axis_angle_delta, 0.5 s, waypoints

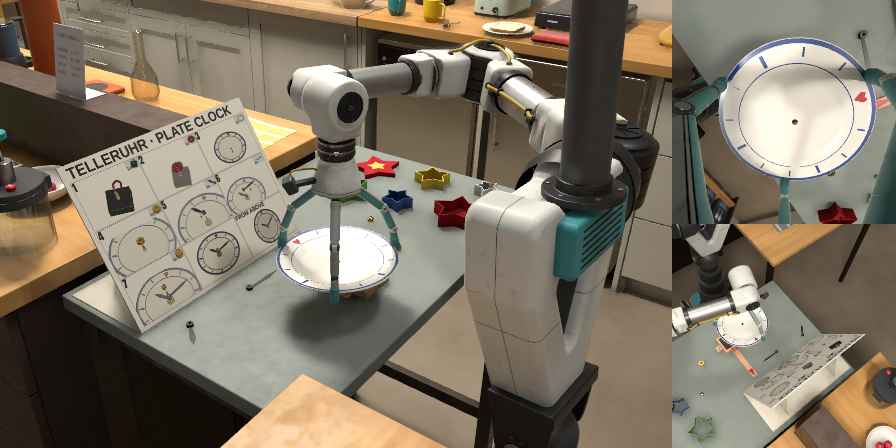R 413 -49 85, -2 3 -100, 64 -77 -3, 175, tips 0 -89 200, 98 58 187, -100 59 186. Camera -254 685 728, 59 -64 -49, -74 -67 -1

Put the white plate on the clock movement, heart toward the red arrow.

position: 0.8 -7.3 -1.0; rotation: -0.88 -0.06 0.48 0.8; thumb: 0.0 3.2 0.5; index: -4.2 -2.2 1.3; middle: 4.2 -2.3 1.3
